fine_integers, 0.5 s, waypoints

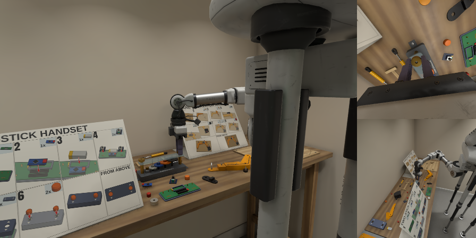R 677 37 86, 0 0 -100, -96 26 0, 25. Base. Camera -88 438 379, 87 -46 -17, -47 -88 -3
67730,3712,8564,-19052,24974,62,2475,0,0,0

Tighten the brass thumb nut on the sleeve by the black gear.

67803,3532,8596,-18951,25104,-16,3975,-7,-27,-1
